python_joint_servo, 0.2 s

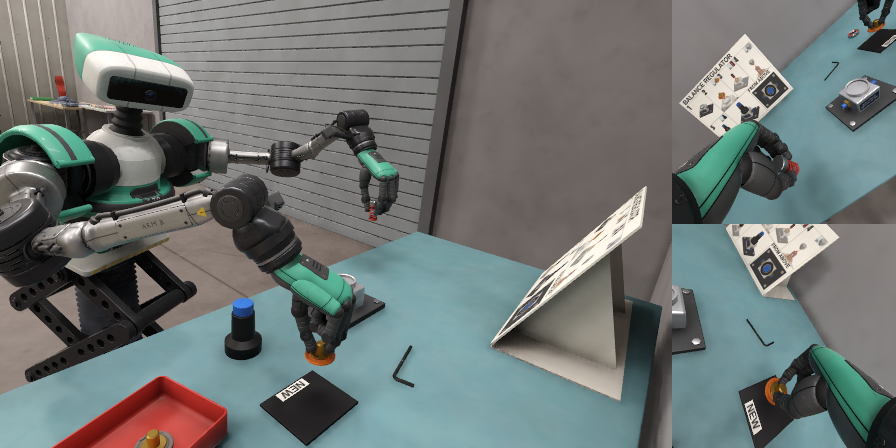R joints 92 44 -55 63 71 -72 -3, 713 -329 82, 0 0 -100, 97 26 0, 2, tips 15 35 125, 16 59 125, 7 45 65, -10 42 58, -22 42 52. L joints 99 32 -57 75 70 -81 9, 675 132 153, 0 0 -100, -88 47 0, 15, tips 15 -30 124, 21 -60 126, 4 -60 126, -12 -53 122, -28 -55 109. Torso joints 155. Camera 849 -761 399, -27 91 -31, 95 31 7
right.servo_j([1.601, 0.775, -0.952, 1.093, 1.237, -1.260, -0.052])
right.gripper.move(0.002)
right.move_thumb(0.015, 0.035, 0.125)
right.move_index(0.016, 0.059, 0.125)
right.move_middle(0.007, 0.045, 0.065)
right.move_ring(-0.010, 0.042, 0.058)
right.move_little(-0.022, 0.042, 0.052)
left.servo_j([1.724, 0.559, -1.003, 1.308, 1.228, -1.408, 0.166])
left.gripper.move(0.015)
left.move_thumb(0.015, -0.030, 0.124)
left.move_index(0.021, -0.060, 0.126)
left.move_middle(0.004, -0.060, 0.126)
left.move_ring(-0.012, -0.053, 0.122)
left.move_little(-0.028, -0.055, 0.109)
torso.move(0.155)

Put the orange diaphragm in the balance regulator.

right.servo_j([1.608, 0.761, -0.957, 1.150, 1.212, -1.283, 0.018])
right.gripper.move(0.000)
right.move_thumb(0.016, 0.042, 0.123)
right.move_index(0.016, 0.053, 0.123)
right.move_middle(0.007, 0.044, 0.065)
right.move_ring(-0.010, 0.041, 0.058)
right.move_little(-0.021, 0.041, 0.053)
left.gripper.move(0.000)
left.move_thumb(0.015, -0.039, 0.122)
left.move_index(0.021, -0.055, 0.124)
left.move_middle(0.005, -0.055, 0.124)
